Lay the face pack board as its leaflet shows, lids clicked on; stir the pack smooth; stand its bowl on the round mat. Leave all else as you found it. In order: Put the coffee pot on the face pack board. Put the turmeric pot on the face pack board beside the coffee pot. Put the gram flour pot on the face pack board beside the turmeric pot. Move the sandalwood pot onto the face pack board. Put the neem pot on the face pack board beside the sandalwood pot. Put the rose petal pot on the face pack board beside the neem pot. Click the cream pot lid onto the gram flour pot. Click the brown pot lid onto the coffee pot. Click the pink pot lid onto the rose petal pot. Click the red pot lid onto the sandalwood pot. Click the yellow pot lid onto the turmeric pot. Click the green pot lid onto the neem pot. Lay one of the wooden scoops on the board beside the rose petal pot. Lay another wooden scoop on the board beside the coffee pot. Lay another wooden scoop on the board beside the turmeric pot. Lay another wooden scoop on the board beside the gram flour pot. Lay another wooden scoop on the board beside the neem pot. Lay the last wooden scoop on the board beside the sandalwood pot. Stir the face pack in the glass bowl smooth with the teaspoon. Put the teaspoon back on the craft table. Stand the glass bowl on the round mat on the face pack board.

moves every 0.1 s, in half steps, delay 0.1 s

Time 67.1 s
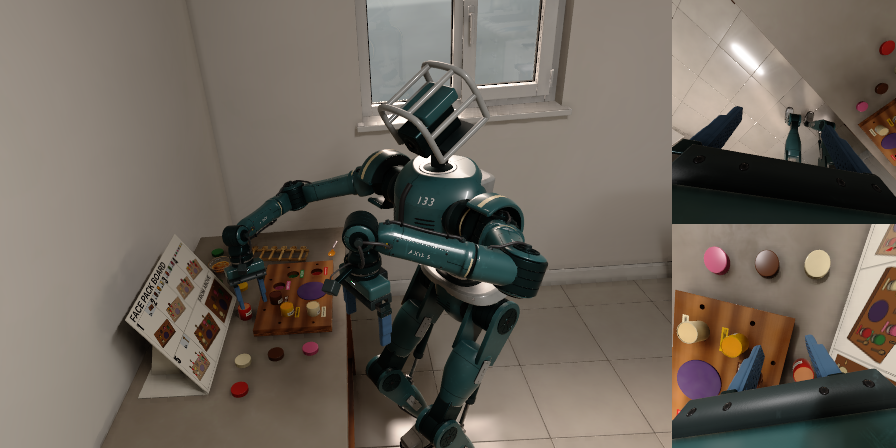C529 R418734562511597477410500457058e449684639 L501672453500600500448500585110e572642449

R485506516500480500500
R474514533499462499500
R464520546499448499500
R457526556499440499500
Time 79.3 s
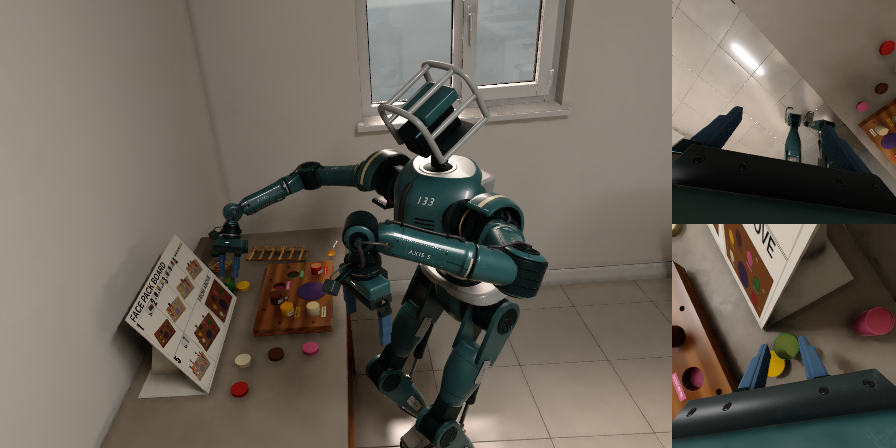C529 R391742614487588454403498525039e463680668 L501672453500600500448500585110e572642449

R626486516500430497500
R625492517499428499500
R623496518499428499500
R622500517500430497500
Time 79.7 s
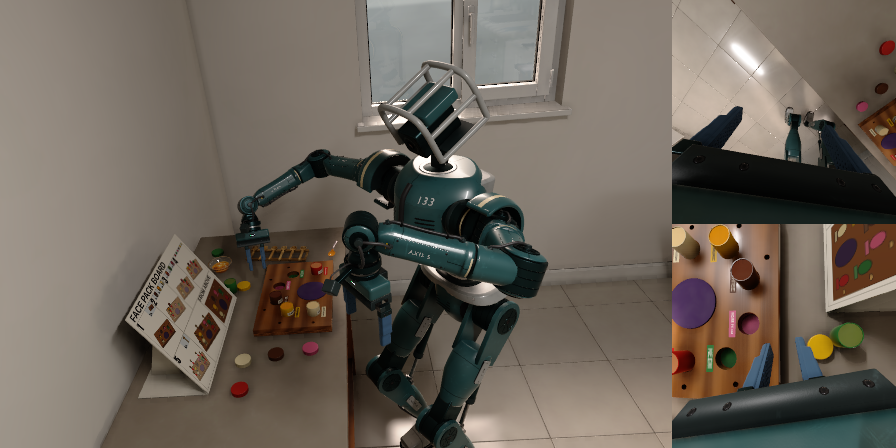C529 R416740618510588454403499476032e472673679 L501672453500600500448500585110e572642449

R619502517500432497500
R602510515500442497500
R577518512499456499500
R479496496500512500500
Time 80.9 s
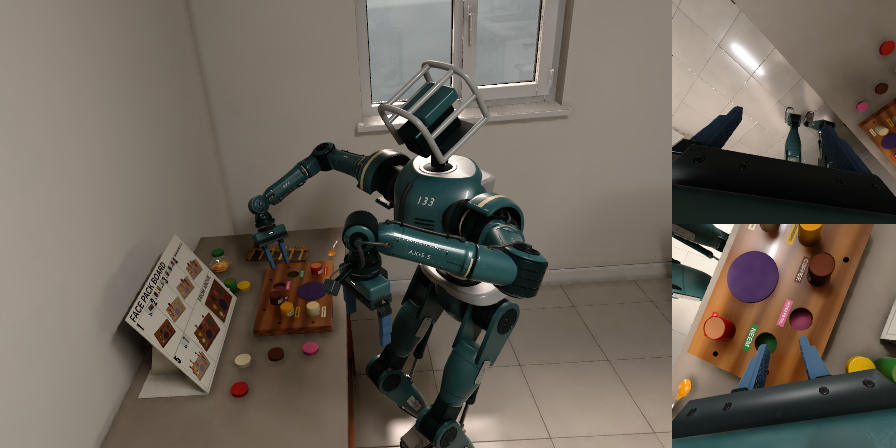C529 R431740621525588459415499447046e476669683 L501672453500600500448500585110e572642449

R428496489500528500500
R412498485500532500500
R403500482500534500500
R401504482500536500500
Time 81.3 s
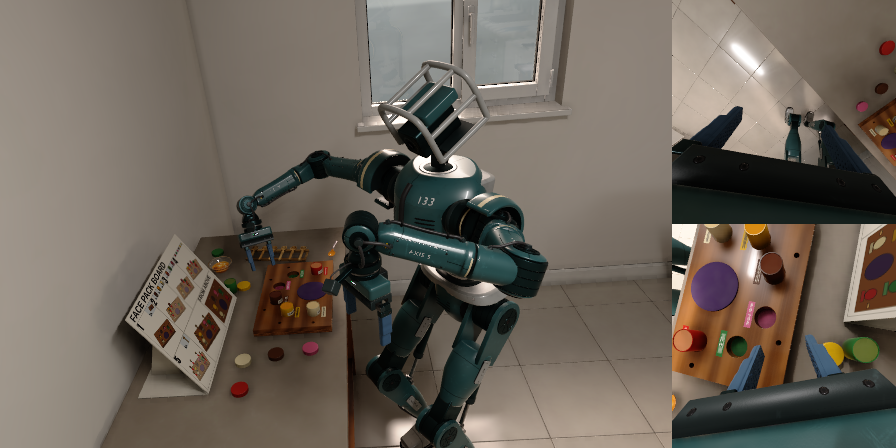C529 R416739618517588455406500465058e471674678 L501672453500600500448500585110e572642449

R401508482499538501500
R408510484500536500500
R422510486501530501500
R438508490501524501500
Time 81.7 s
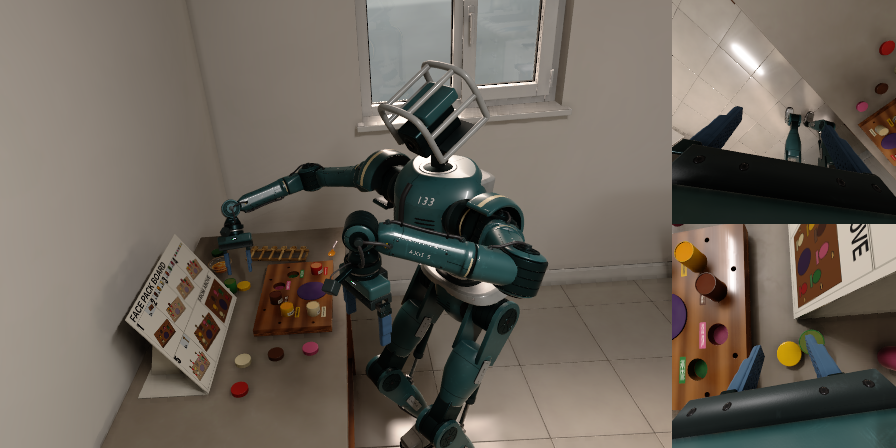C529 R396740614506588452401500489058e463681668 L501672453500600500448500585110e572642449

R456506494500516503500
R472504498500510503500
R487502499
R494500500500502500500
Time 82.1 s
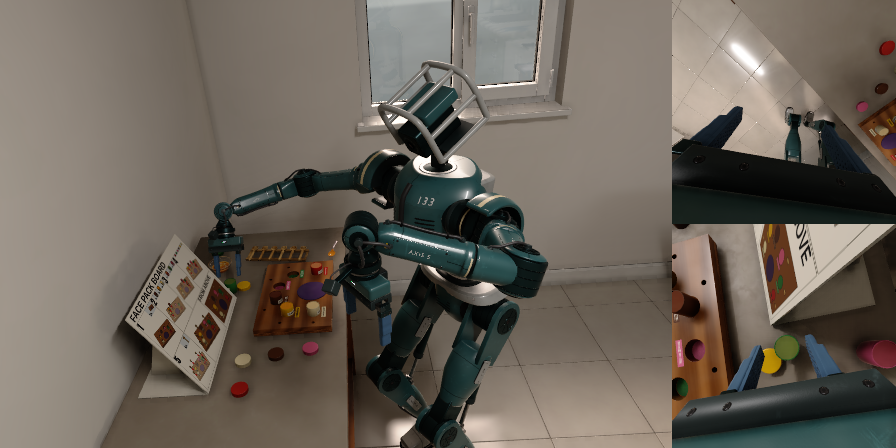C529 R388742613500588452400499500058e459683661 L501672453500600500448500585110e572642449

hold
R500500500
hold
R503510500
R503522500
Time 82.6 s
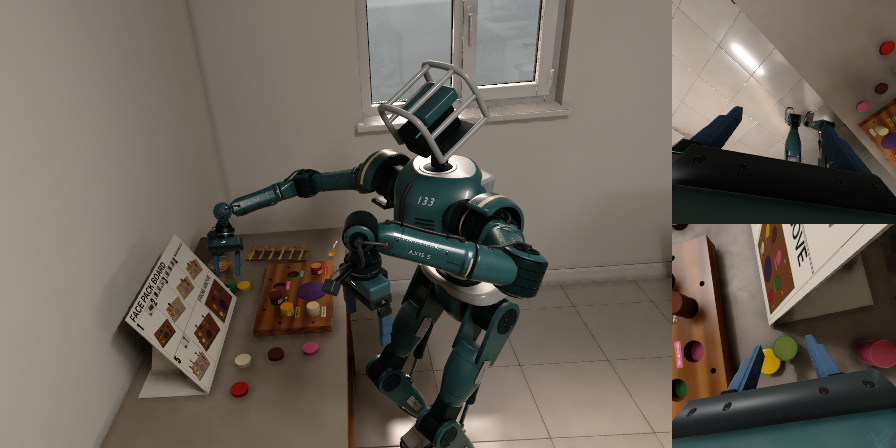C529 R388742613499588452400500500058e458683660 L501672453500600500448500585110e572642449

R503536497
R503546497
R500540497
R499526501
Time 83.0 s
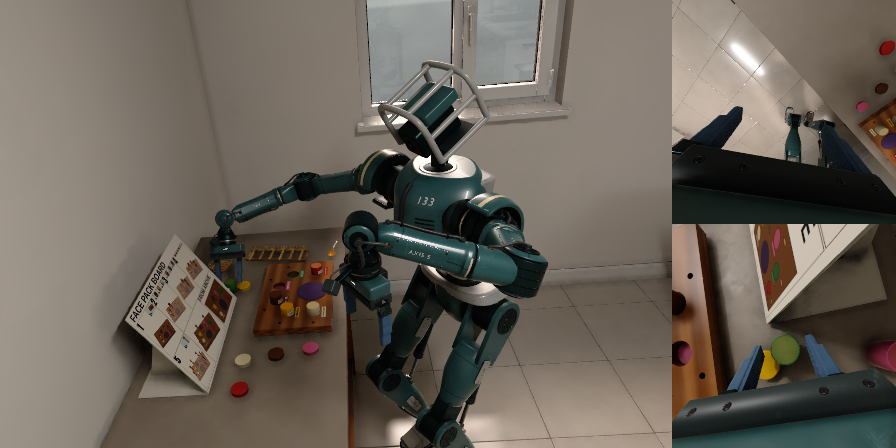C529 R389749613500588452400500500058e458686659 L501672453500600500448500585110e572642449

R499512501
hold
hold
R500500500501500501471
hold
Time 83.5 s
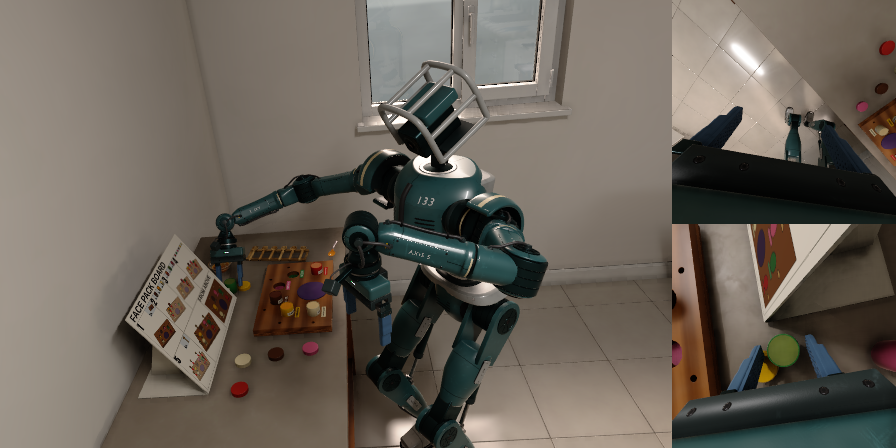C529 R388752613500588452400500500058e458687658 L501672453500600500448500585110e572642449

hold
hold
hold
hold
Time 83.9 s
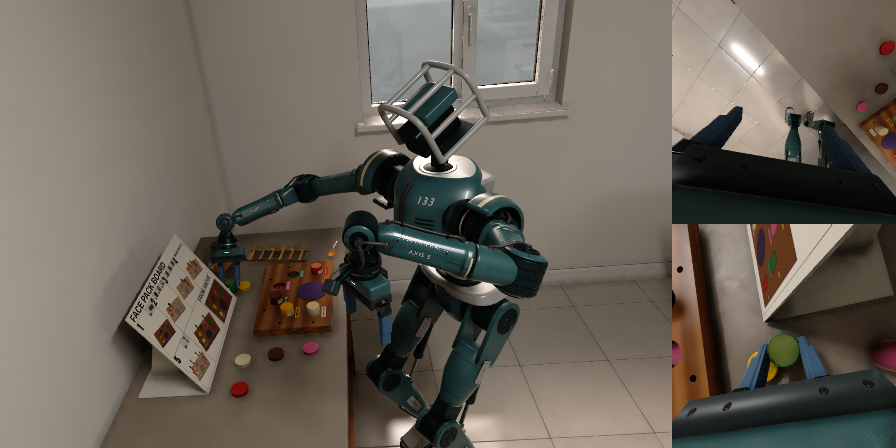C529 R388752613499588453400499500039e458687658 L501672453500600500448500585110e572642449

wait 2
R500486500
R500468500
R504444501500498500500
R513430504500494500500
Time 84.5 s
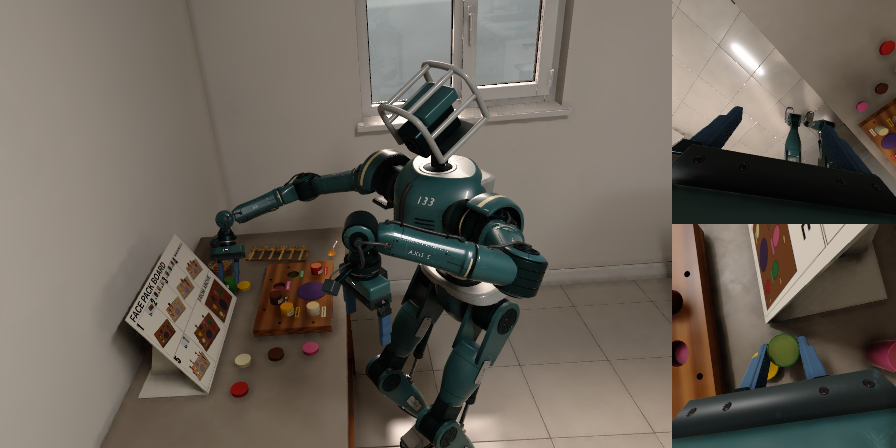C529 R388748613499588453400499500038e458686659 L501672453500600500448500585110e572642449

R534436508499486499500
R557452510499478499500
R581476514500468500500
R594492515500462500500
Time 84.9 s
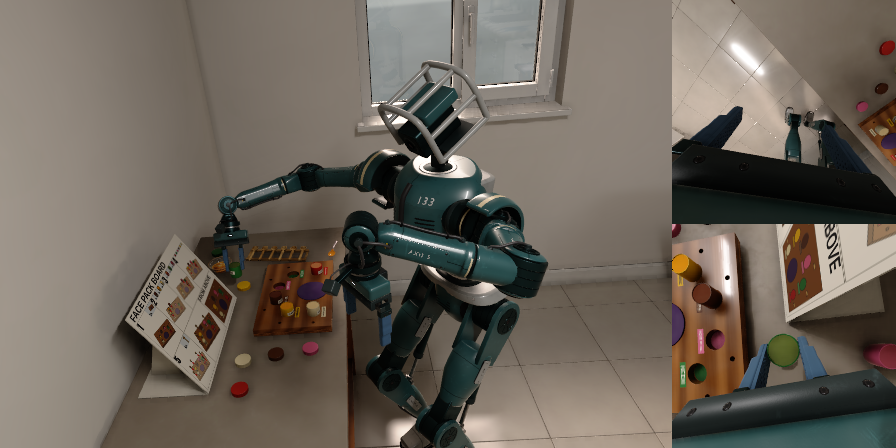C529 R397736614504588453401499488038e462680666 L501672453500600500448500585110e572642449

R599502518500460497500
R598506519500460497500
R597508520499460499500
R598510519500460500500
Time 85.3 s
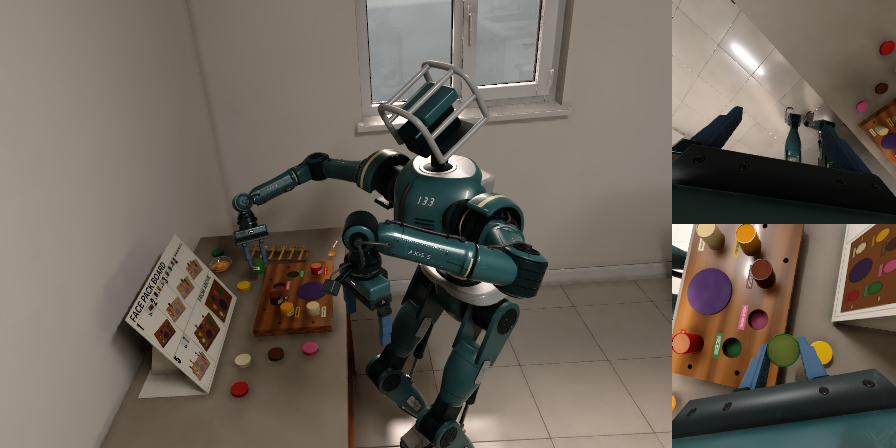C529 R417736618517588456408499461038e470675677 L501672453500600500448500585110e572642449

R597516518500460500500
R591522515500462497500
R575526514500468497500
R557528510501476499500
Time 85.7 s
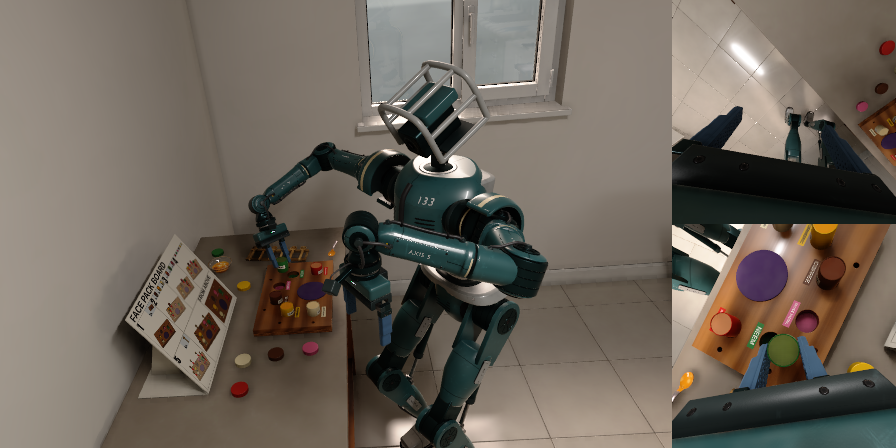C529 R436740622529588462422499438038e477669683 L501672453500600500448500585110e572642449

R533524506500486500500
R514518503
R504510501500498500500
hold
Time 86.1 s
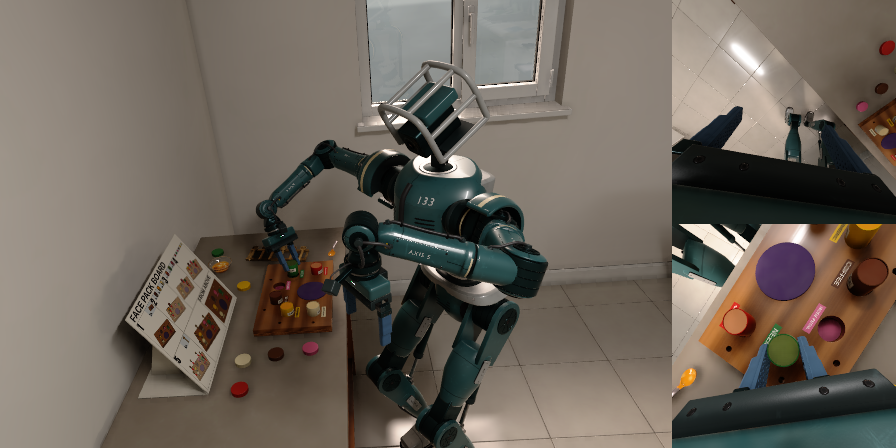C529 R442744623532588465427499431038e478667684 L501672453500600500448500585110e572642449

hold
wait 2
R499502499
R499506499
R500508500
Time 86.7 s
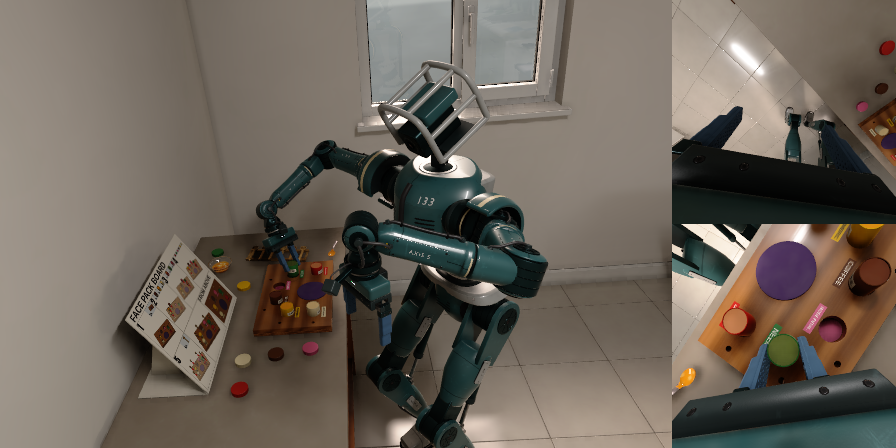C529 R442744623532588465428499431038e478667684 L501672453500600500448500585110e572642449

R501510501
R501510501
R500510500
R499510501
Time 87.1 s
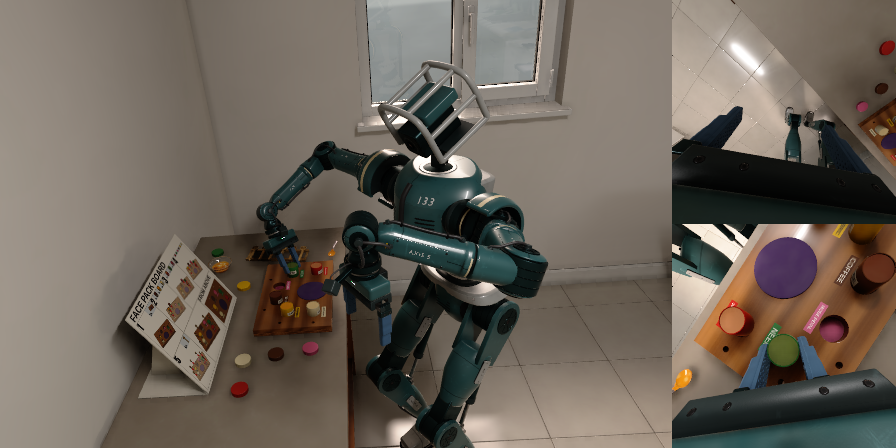C529 R442746623532588465428499431038e478668684 L501672453500600500448500585110e572642449

R499510501
R500510500
R500508500
hold
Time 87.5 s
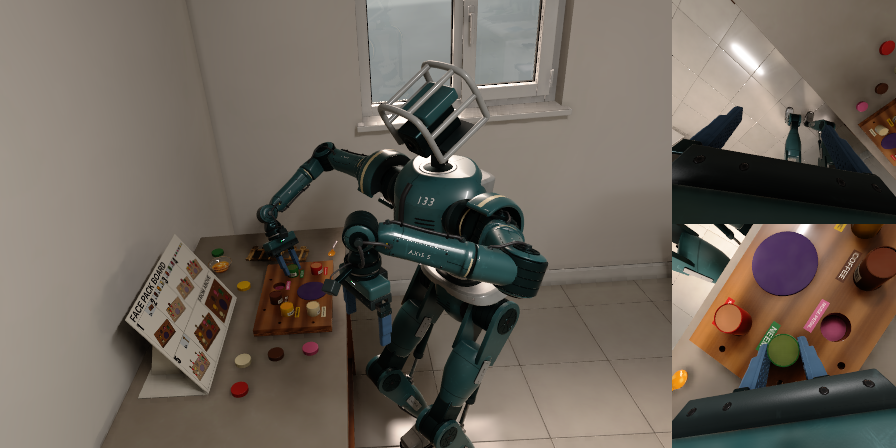C529 R442748623532588465428499431038e477669683 L501672453500600500448500585110e572642449

R500502500500500500520
hold
hold
hold
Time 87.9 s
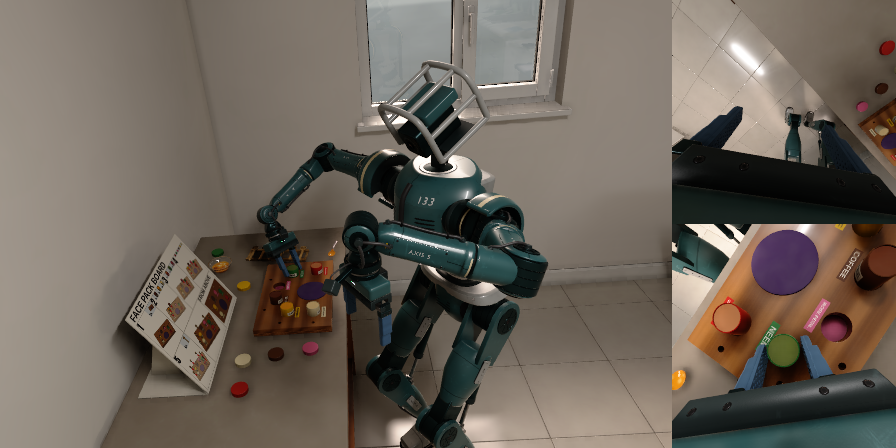C529 R442749623532588465428499431050e477669683 L501672453500600500448500585110e572642449

hold
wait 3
R500486500
R497468500500502500500
R484450499500512500500
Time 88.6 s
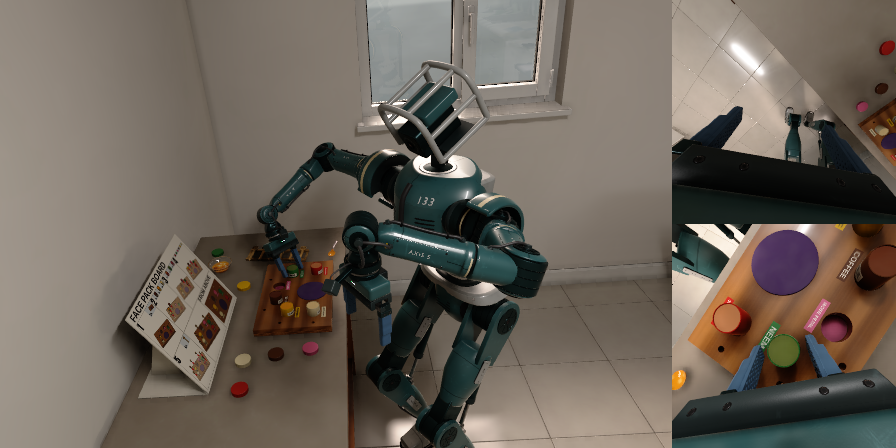C529 R442748623532588465428499431058e477669683 L501672453500600500448500585110e572642449

R466444495499524499500
R436454494494544497500
R409472491493562496500
R391486490493572496500
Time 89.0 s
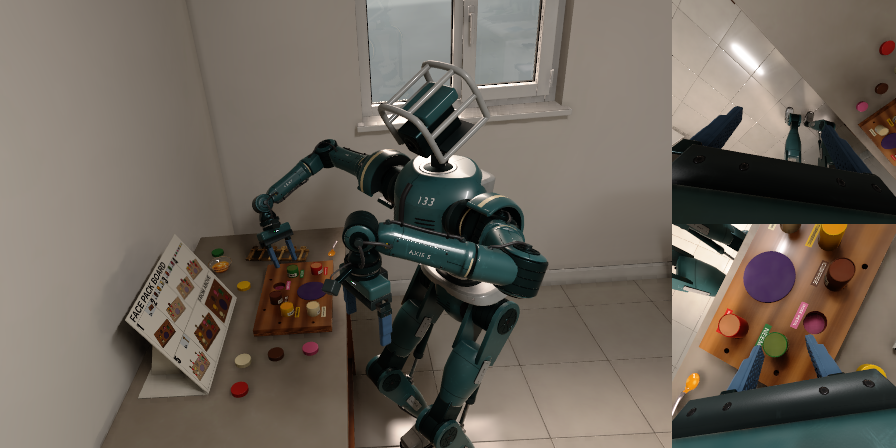C529 R435738622526587459417499444058e478667684 L501672453500600500448500585110e572642449

R382492490493576499500
R381498494493578499500
R381502497492578500500e478518482
R380504498492578503500e474516478
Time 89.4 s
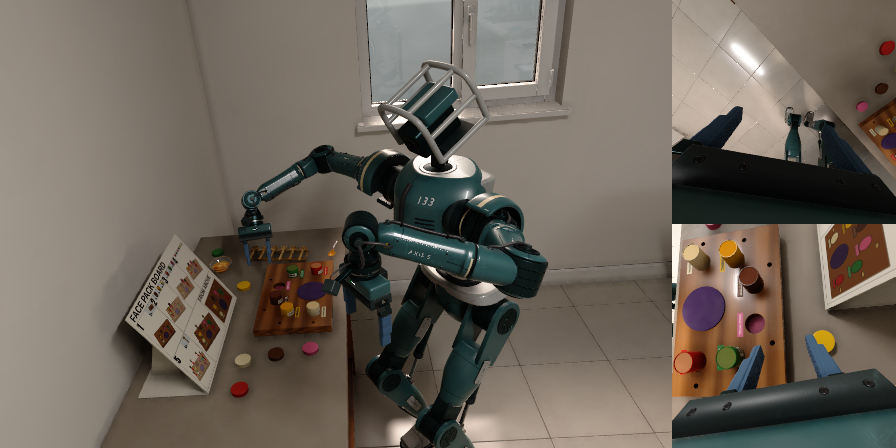C529 R412736620503584446400500494058e474671681 L501672453500600500448500585110e572642449

R381504500493576504500
R381506503493578504500
R381508506493578504500
R383512507494578506500
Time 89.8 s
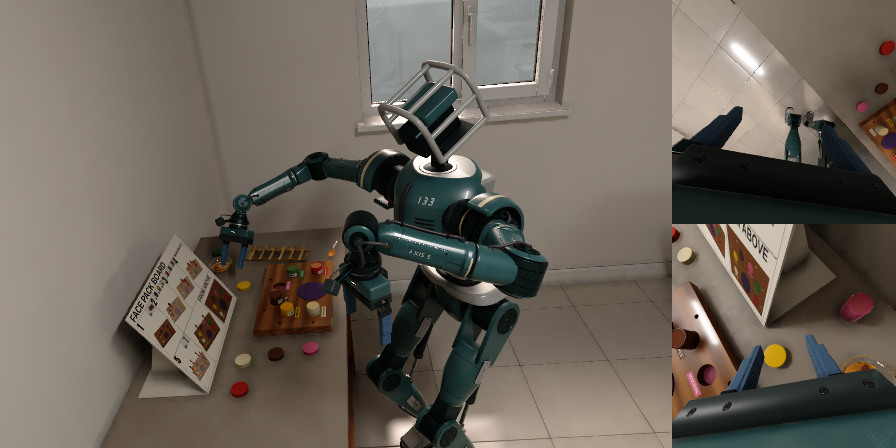C529 R387737620472581449412500547058e469675676 L501672453500600500448500585110e572642449

R386516507496578507500
R393516505497574509500
R401514505499568507500
R424510505499552507500
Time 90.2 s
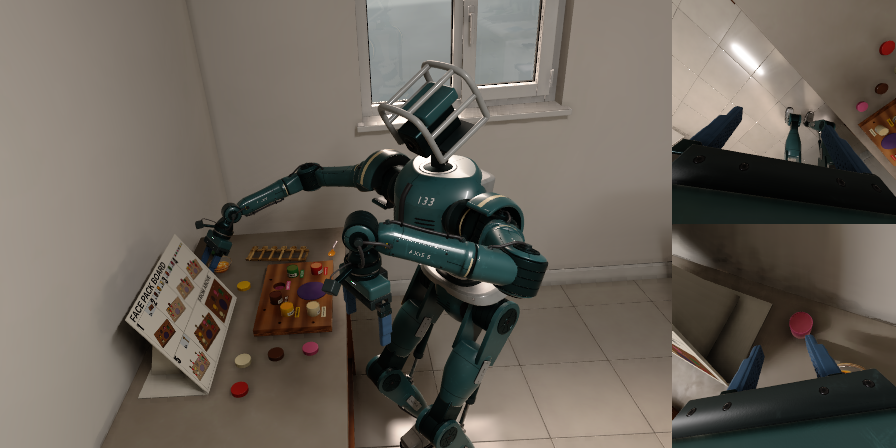C529 R364740621446578468449500586058e461681665 L501672453500600500448500585110e572642449

R451506503500536506500
R476504505
R493502502501506501500
R499502501
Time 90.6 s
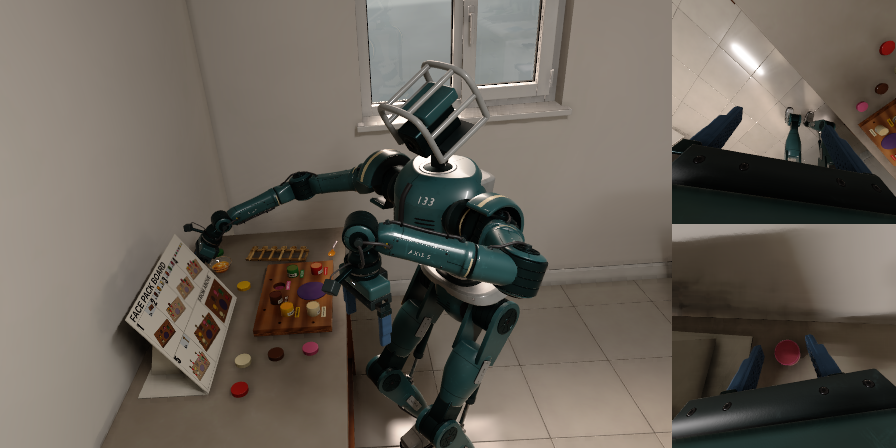C529 R352741621437576483474500597058e455683656 L501672453500600500448500585110e572642449

hold
hold
R500508500
R503520500
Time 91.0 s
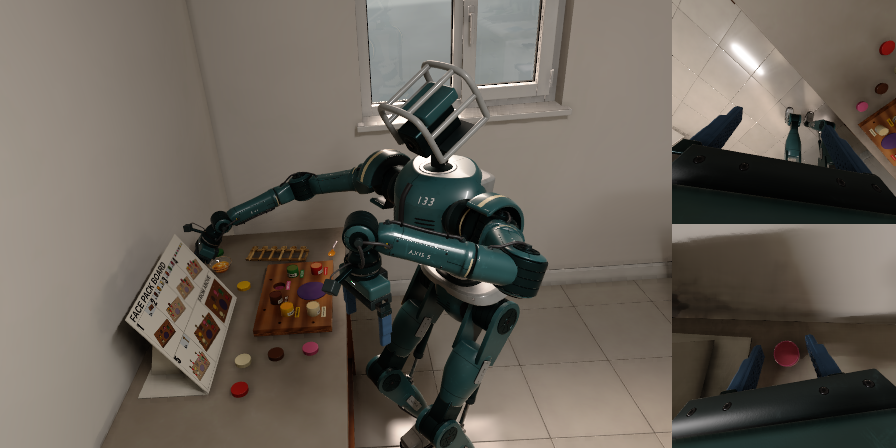C529 R352741621437576484475500597058e455683655 L501672453500600500448500585110e572642449

R503538500
R501546499
R500540500
R500526500
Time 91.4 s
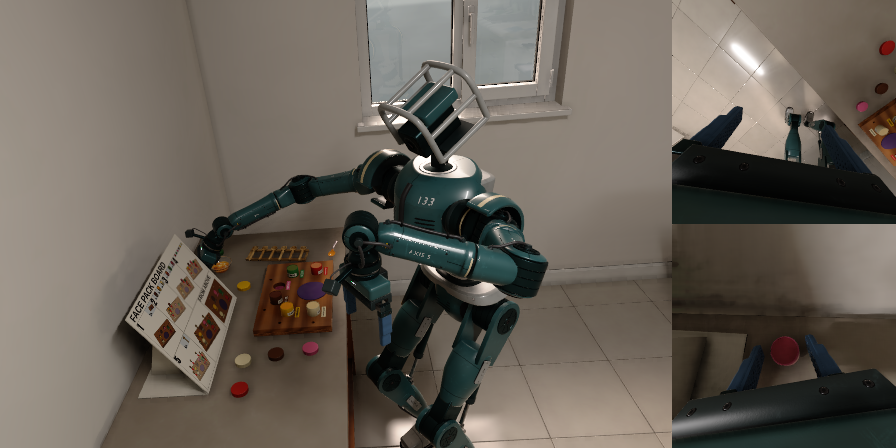C529 R353748621437576484475500597058e455686654 L501672453500600500448500585110e572642449

R500512500
hold
hold
R501500501500500500471
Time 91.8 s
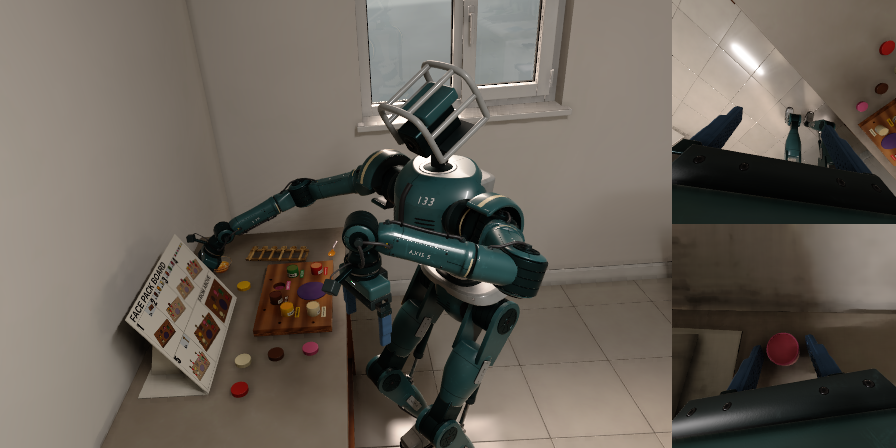C529 R352751621437576484475500597058e455688652 L501672453500600500448500585110e572642449

hold
hold
hold
hold
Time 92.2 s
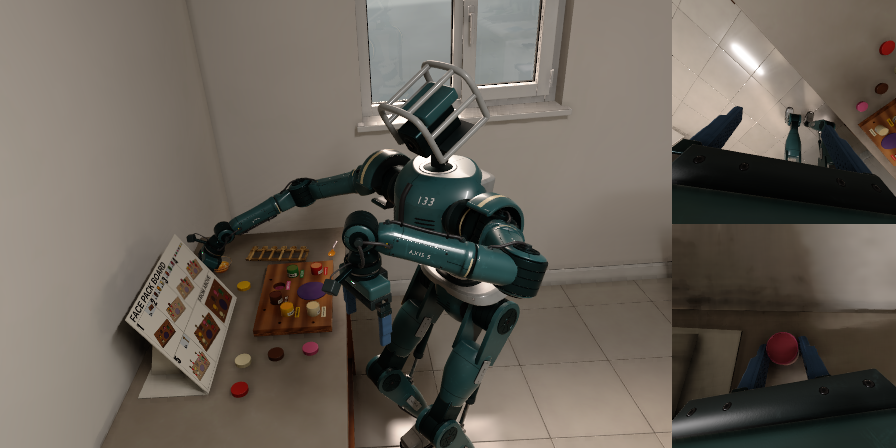C529 R353751621437576484475500597039e455688652 L501672453500600500448500585110e572642449

hold
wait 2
R501490499500496500500
R508478497500490500500
R524466490500474500500
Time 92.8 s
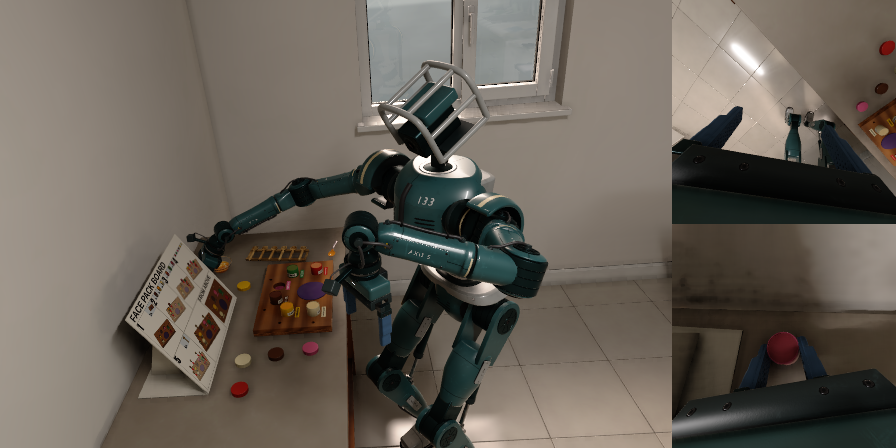C529 R353750621437576483473500596038e455687653 L501672453500600500448500585110e572642449

R541466484500458500500
R559474482500440500500
R572482477499428499500
R579484476499422499500
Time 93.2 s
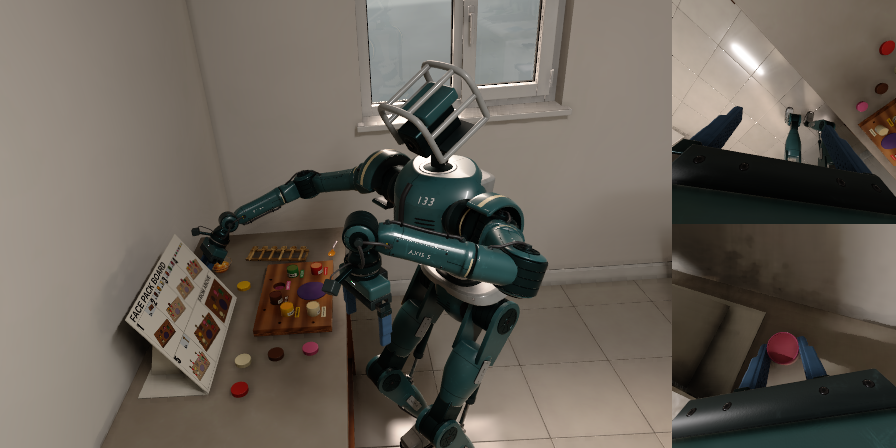C529 R363744618446576464443499582038e459684661 L501672453500600500448500585110e572642449

R581484476500420500500
R584488475499420501500
R587492475499420499500
R587494475499420499500
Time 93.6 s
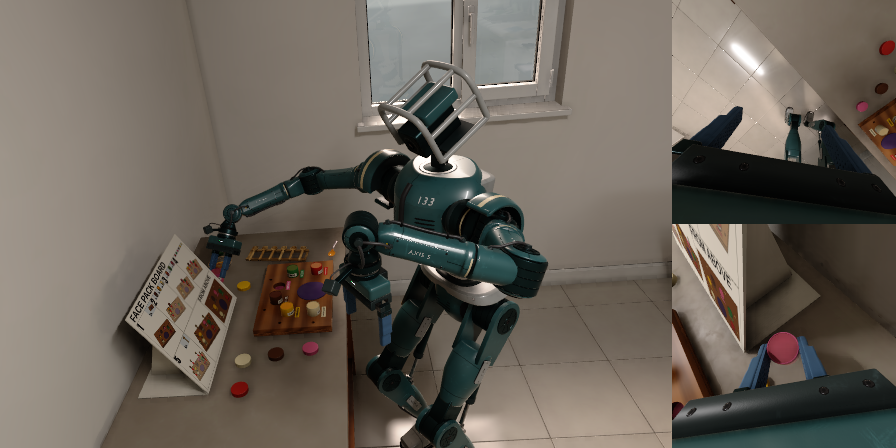C529 R380742614473576441408499540038e463684667 L501672453500600500448500585110e572642449

R587492478499420499500
R587494481499420499500
R585494484500422500500
R586494485500420500500
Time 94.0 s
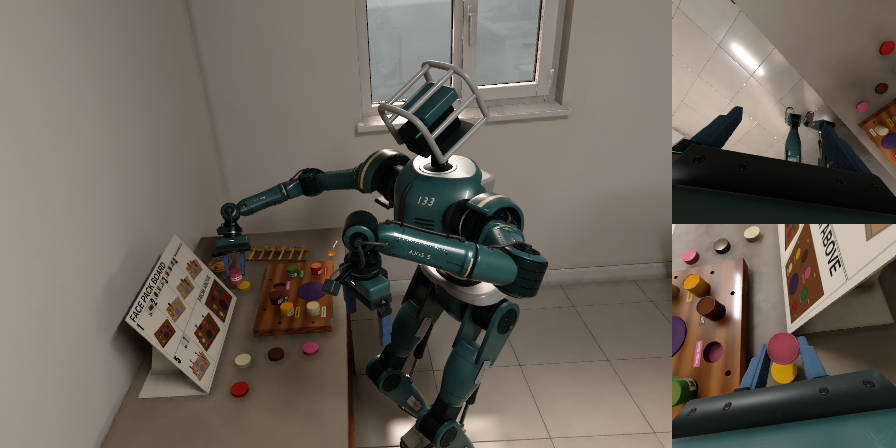C529 R397740610509576436401499485038e462685666 L501672453500600500448500585110e572642449

R586496485501420499500
R586498488500420497500
R586502491500420497500e488498480
R583504494500422500500
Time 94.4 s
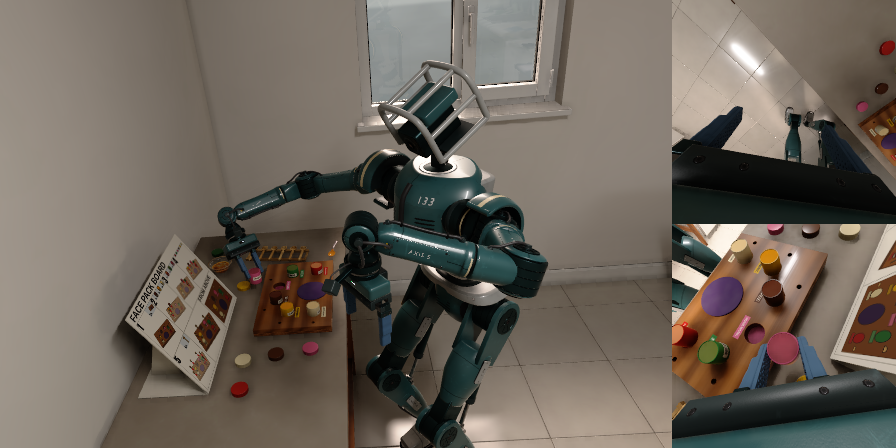C529 R414739608542576450424499435038e460686662 L501672453500600500448500585110e572642449

R578506497500424500500
R564512497501438499500
R547518498501452499500
R528520499500472500500
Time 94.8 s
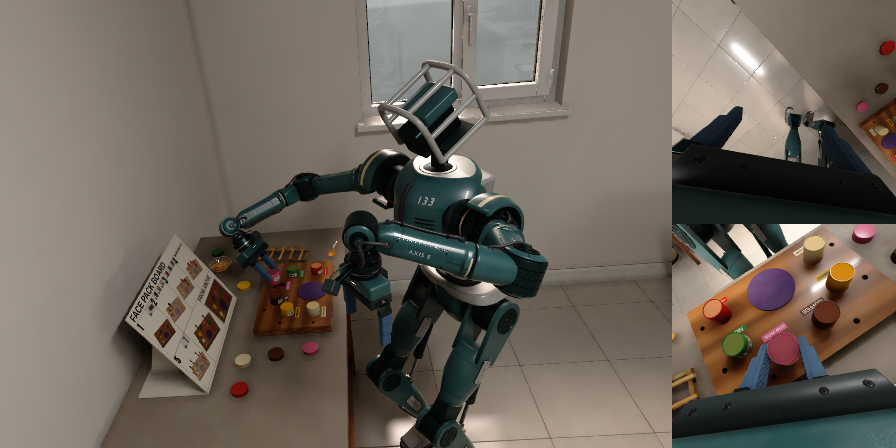C529 R429741608560576476463500407038e458686659 L501672453500600500448500585110e572642449

R513518501499488499500
hold
R500502500500500500500
hold
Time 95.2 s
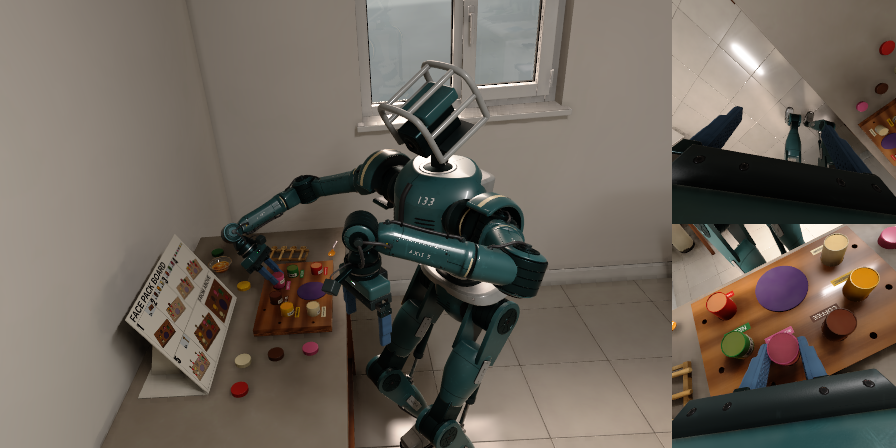C529 R431744608563576481472499404038e458687658 L501672453500600500448500585110e572642449

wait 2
R499502499501500501500
hold
R500504500
R499506501
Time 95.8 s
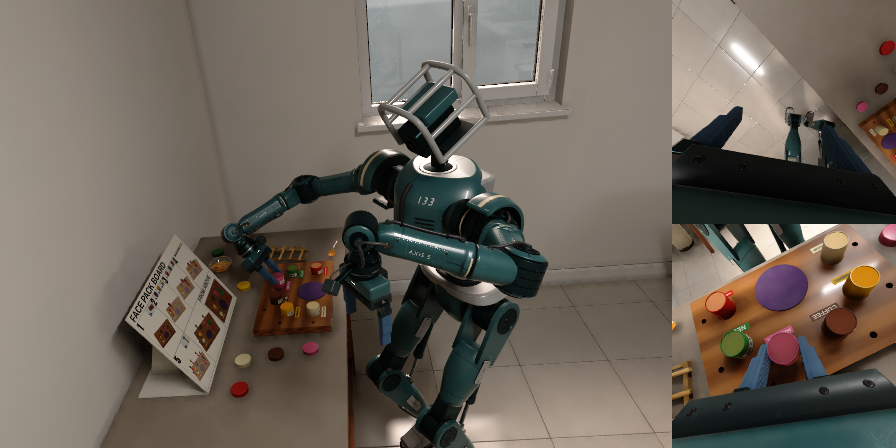C529 R431744608562576482472500404038e458687658 L501672453500600500448500585110e572642449

R499508501
R500508500
R500510500
R500510500
